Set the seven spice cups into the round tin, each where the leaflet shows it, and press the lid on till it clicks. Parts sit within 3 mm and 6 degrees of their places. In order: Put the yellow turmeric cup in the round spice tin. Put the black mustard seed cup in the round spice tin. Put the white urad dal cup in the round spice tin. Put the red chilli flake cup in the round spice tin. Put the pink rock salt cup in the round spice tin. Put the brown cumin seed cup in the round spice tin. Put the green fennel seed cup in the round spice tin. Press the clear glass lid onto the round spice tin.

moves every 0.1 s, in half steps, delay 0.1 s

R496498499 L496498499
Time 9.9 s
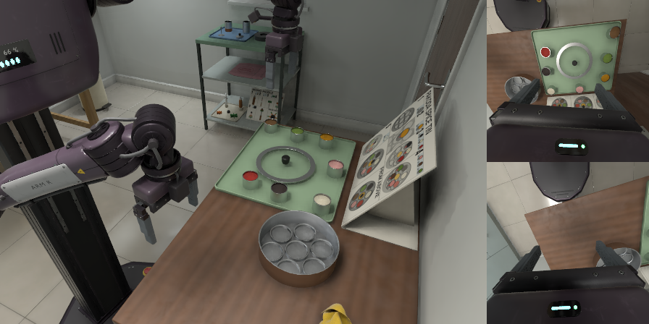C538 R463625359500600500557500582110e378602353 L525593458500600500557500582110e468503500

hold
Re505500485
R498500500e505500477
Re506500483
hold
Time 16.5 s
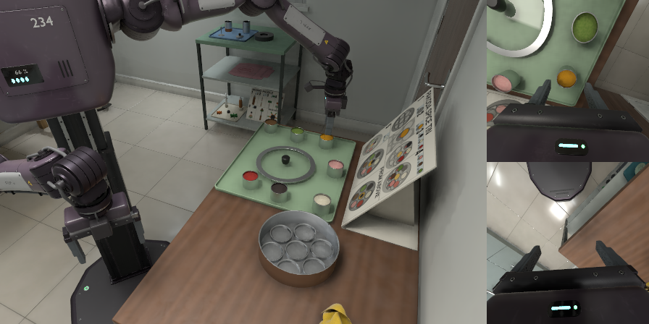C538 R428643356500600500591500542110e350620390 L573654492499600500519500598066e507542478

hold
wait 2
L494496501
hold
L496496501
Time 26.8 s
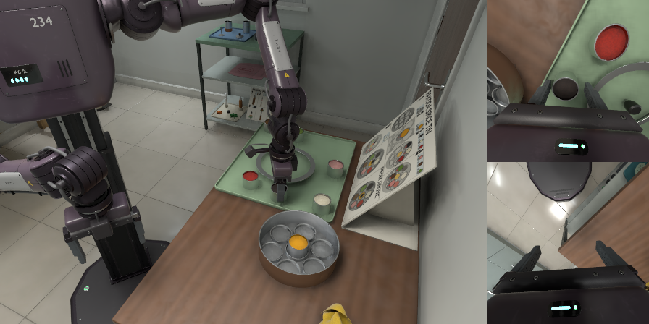C538 R428643356500600500591500542110e350619390 L524667425500600501497499600066e508544475

hold
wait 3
L498498500500500500493
L498498500500500500504
hold
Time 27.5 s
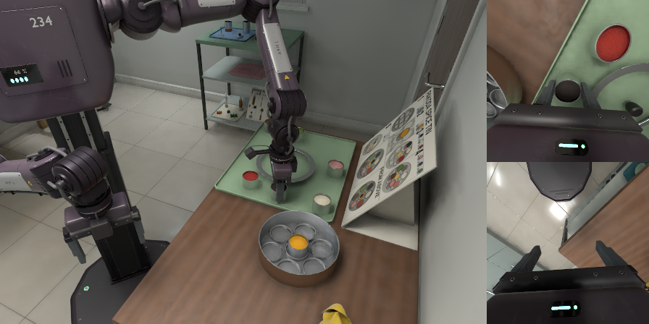C538 R428643356500600500591500542110e351619390 L524668425499600501497499600049e508545475

hold
L498482500
L498462500
L498438500
L498424491
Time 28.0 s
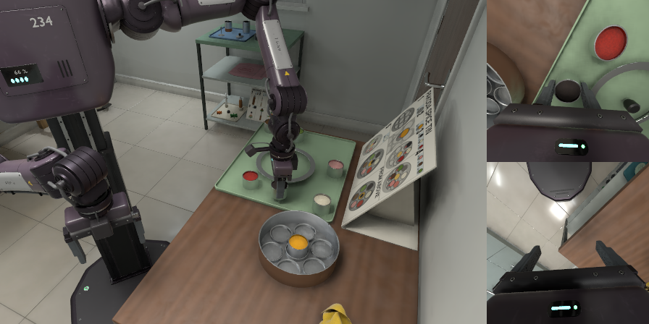C538 R429643356500600500591500542110e351619390 L524662425499600500497499600049e507540477

L511428466
L528444436
L539468414500498500500
L545488403
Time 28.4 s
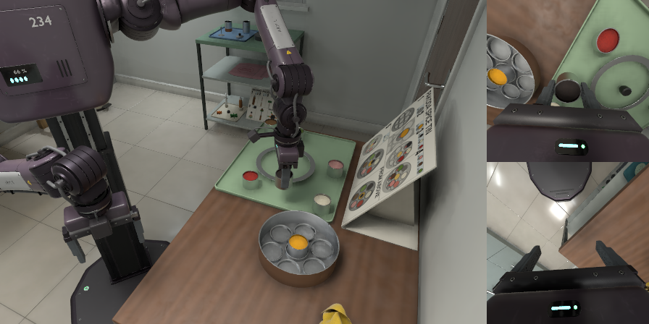C538 R428643356500600500591500542110e351619390 L528648415499600500497500600049e509544474

L548496400e523588419
L546500401500498498500
L543498405
L539498414
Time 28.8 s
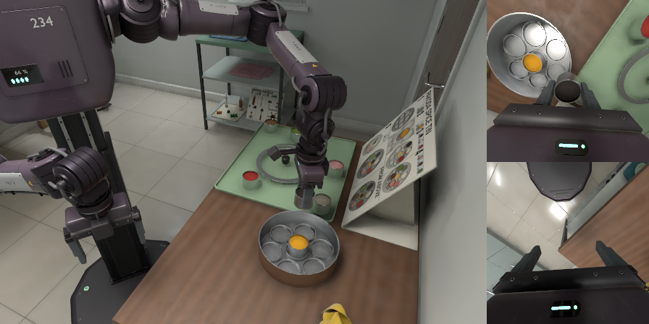C538 R429643356500600500591500542110e350619390 L539648393499600500495500600049e512561455

L533500429e500524412
L524506446e499508426
L516510465
L508512483
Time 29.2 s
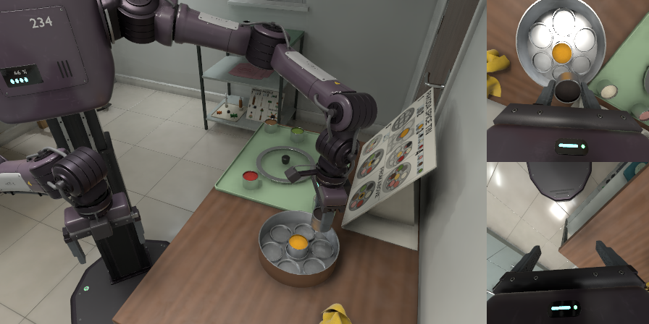C538 R428643356500600500591500542110e350620390 L546649378499600501495499600049e512565439

L501506496
L498500500
L498498502
hold
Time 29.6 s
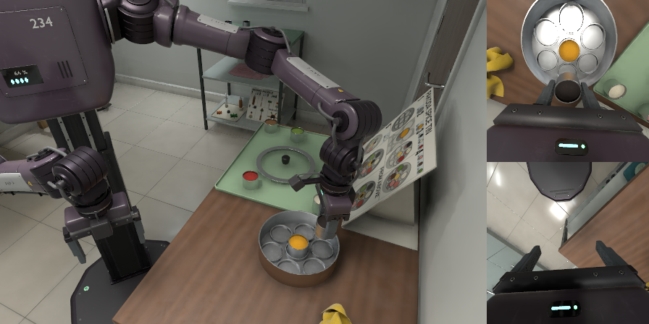C538 R428643356500600500591500542110e350620390 L547651376500600500495500600049e512565438

L498500502
L498510500
L498522500
L496538499
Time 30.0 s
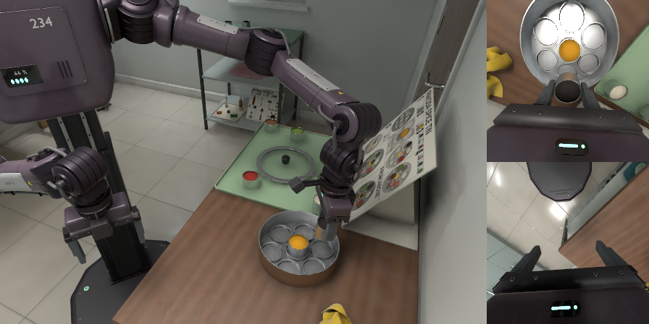C538 R428643356500600500591500542110e350620390 L547654376500600500495500600049e511566437

L495548497
L496544499
L498536502
L497526503
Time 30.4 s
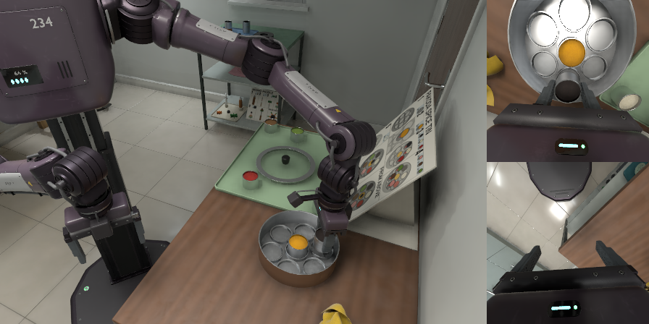C538 R429643356500600500591500542110e350620390 L547663376500600501495499600049e510570435

L498518502
L498514502
L498510502
L498504502
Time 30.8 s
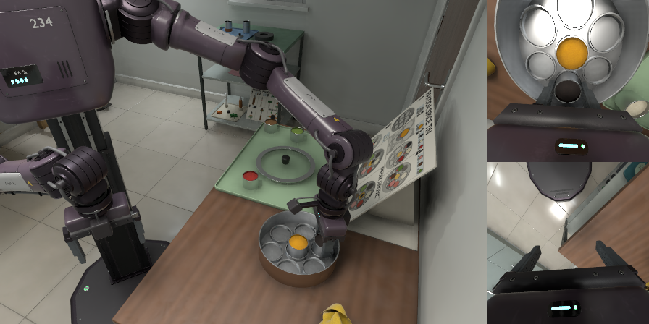C538 R428643356500600500591500542110e350620390 L547668376500600500495500600049e509572433

hold
hold
L498500502500498500514
L498498502500498500507
hold
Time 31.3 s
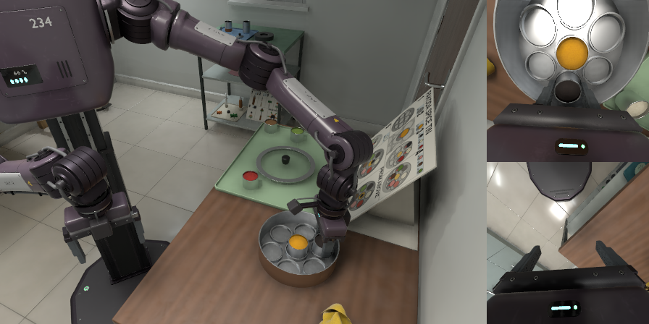C538 R428643356500600500591500542110e351620390 L547668376500600500494500600049e509572432

hold
hold
hold
hold
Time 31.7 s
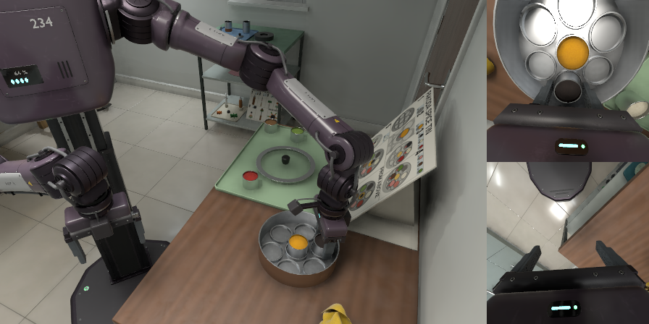C538 R428643356500600500591500542110e350620390 L547668376500600500494500600056e509572433

L496496501
L496494501
L498482502
L497468503
L495448505
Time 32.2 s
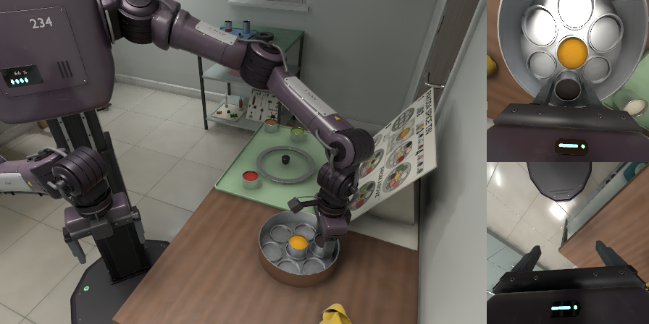C538 R429643356500600500591500542110e350620390 L547665376500600500494500600056e510571434

L494432511500504500510
L498432536500512500500
L506444567500520500500
L514466589500524500500
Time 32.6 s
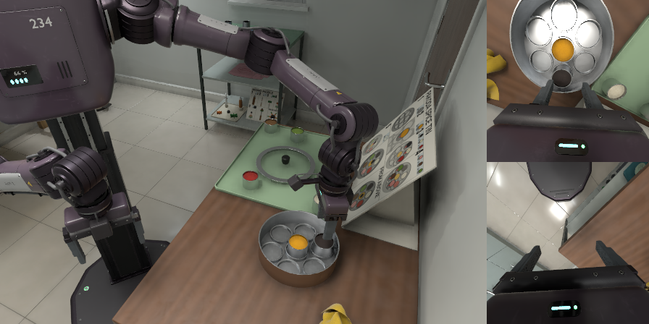C538 R428643356500600500591500542110e350620390 L548653381500600500501500600056e512566441

L516488597500528500500
L513500595500528502500
L510504588500524502500
L507508573500516500500
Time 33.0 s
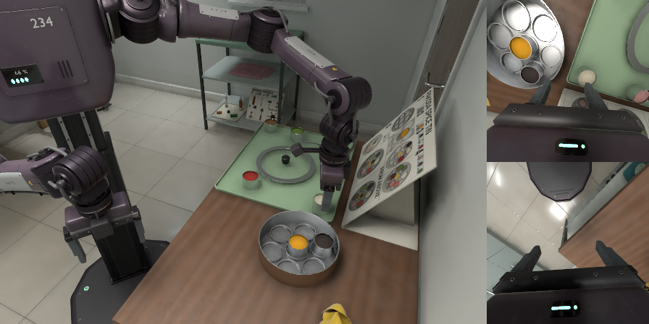C538 R429643356500600500591500542110e351620390 L552651404499600500523500597066e512557461

L502510556500510500500
L500512537
L500512518
L499506506
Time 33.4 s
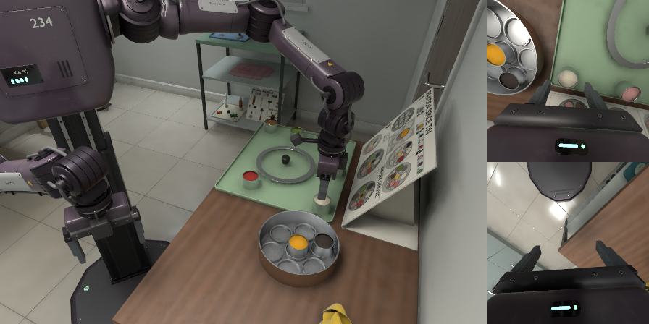C538 R428643356500600500591500542110e351620390 L553654413499600500527500596066e511554466

L498500502
hold
hold
L498506500
L498518500
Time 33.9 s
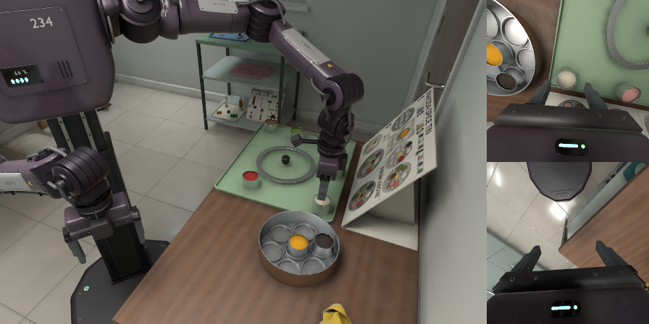C538 R428643356500600500591500542110e351620390 L553654413499600500527500596066e511555465

L498534498
L498542498
L498540500
L498532502500500498492
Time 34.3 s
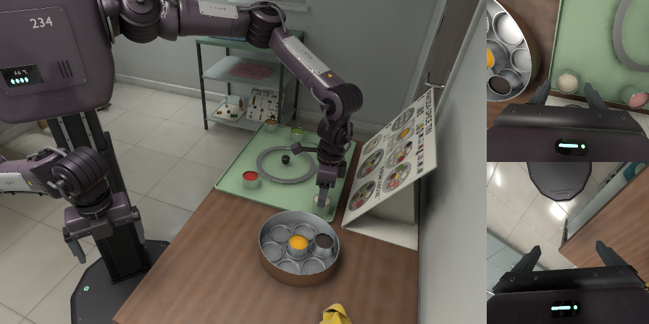C538 R429643356500600500591500542110e351620390 L553662412499600500527500596066e511559462

L498522502
L498514502500500500476
L496506501
L496502499
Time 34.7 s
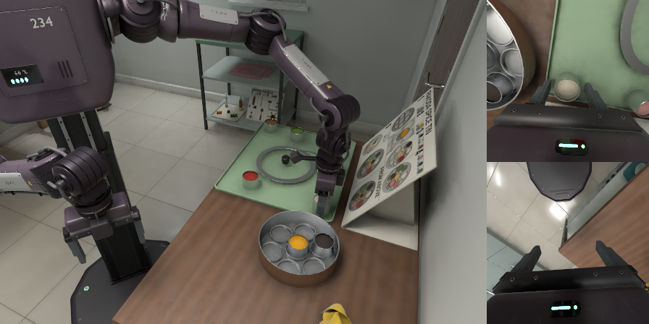C538 R428643356500600500591500542110e350620390 L553667412499600501527500596066e511561461

hold
hold
hold
hold
L498484502498500498504
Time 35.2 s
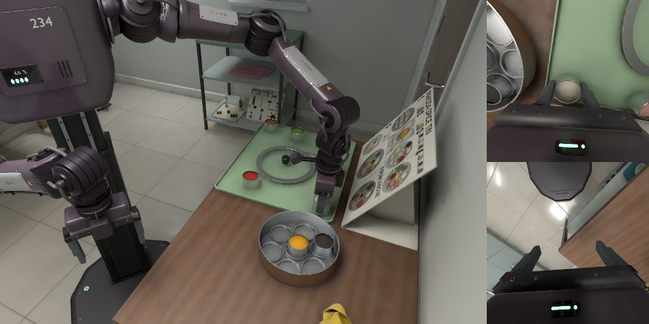C538 R428643356500600500591500542110e351620390 L553667412499600501527500596049e511561461

L496466501
L496442501500502500500
L495426497500506500500
L490428478500516500500
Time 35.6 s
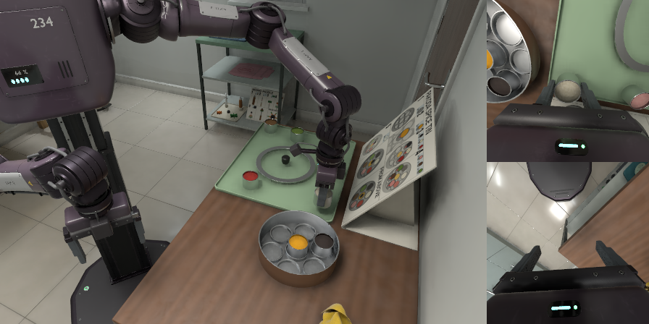C538 R429643356500600500591500542110e351620390 L553656411500600500529500596050e511556465

L487442454500528500500
L481466435502534500500e510512455
L477486424502534500500e508522442
L475494417500536500500
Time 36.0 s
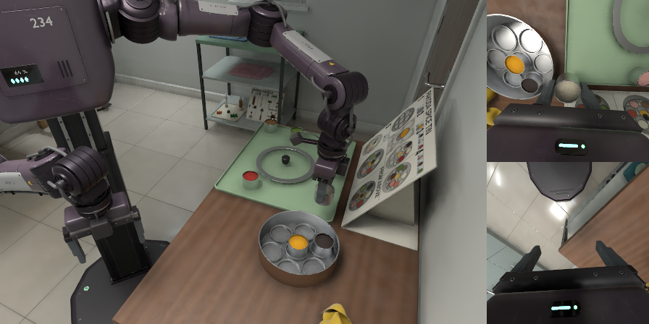C538 R428643356500600500591500542110e351620390 L550648400500600500548500588050e512556461

L472500420500536500500
L474496419500534500500
L475494417500534500500e500512422
L473498416498534500500e498504424
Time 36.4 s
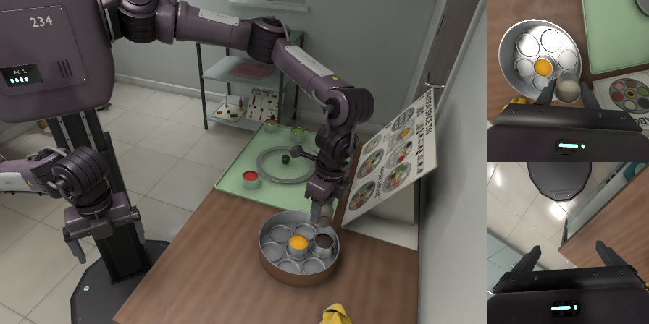C538 R428643356500600500591500542110e350619390 L544648380499600501572500569050e513562443

L474500421498532500500e493502427
L477506434500522498500e490500430
L483508447500512498500e488502440
L489510465
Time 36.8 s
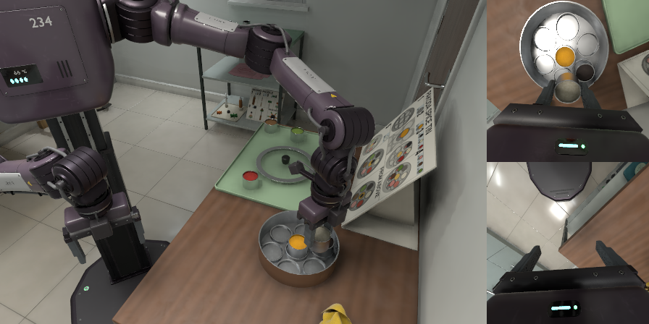C538 R428643356500600500591500542110e350619390 L540650364500600501583500555050e511562429

L493510484
L495506495498500500500
hold
hold
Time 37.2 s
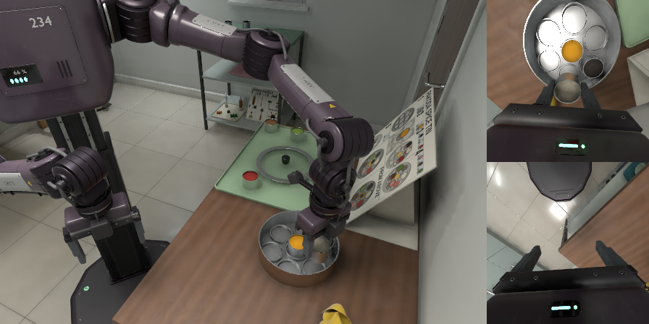C538 R429643356500600500591500542110e350619390 L539652362500600500584500555050e510563426

hold
L496506501
L496518501
L497534503
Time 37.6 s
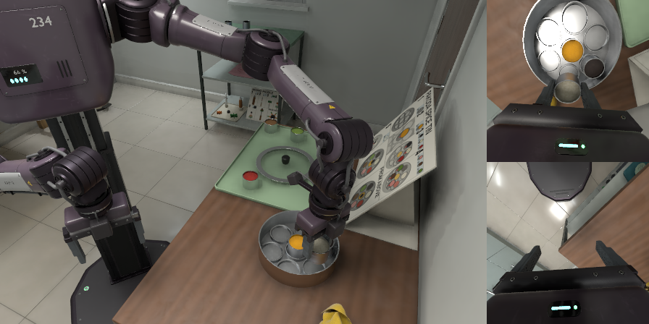C538 R428643356500600500591500542110e350619390 L539654362500600500584500555050e510564426

L497546505
L497544503
L500536500
L500526500
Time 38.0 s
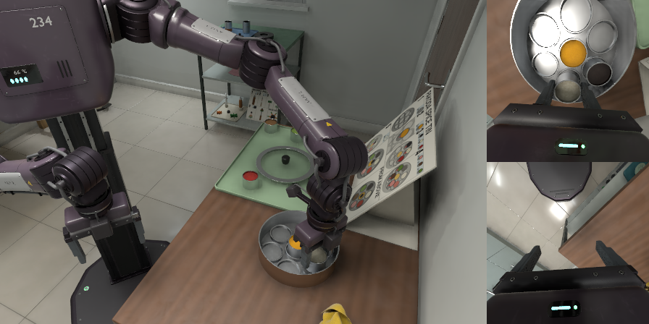C538 R429643356500600500591500542110e350619390 L539664362500600500584500555050e508568423

L498518502
L495512503
L496510501
L498504500
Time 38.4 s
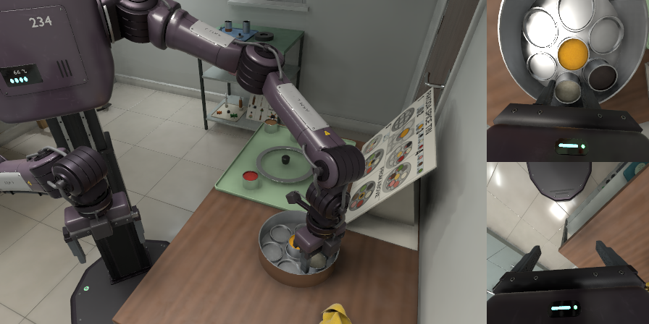C538 R429643356500600500591500542110e350619390 L540668362500600500584500555050e507570422

hold
hold
hold
L496496499500500500514
L496494499500500500507
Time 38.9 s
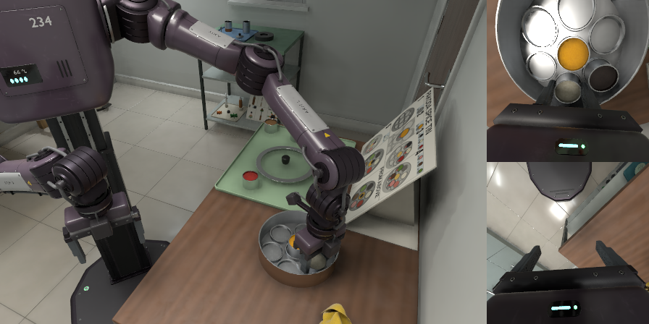C538 R429643356500600500591500542110e350619390 L540668362500600501583500555050e507570421

hold
hold
hold
hold
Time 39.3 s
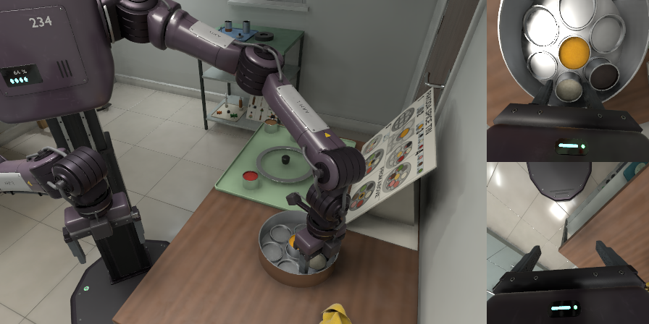C538 R428643356500600500591500542110e350619390 L540667361500600500584500555056e507570421

L497498503
hold
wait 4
L497496503
hold
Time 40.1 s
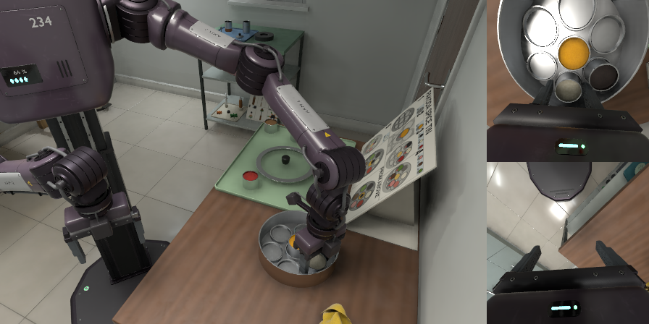C538 R428643356500600500591500542110e350619390 L540667362500600500584500555057e507570422

L497498503
hold
hold
L498482502
L496464501
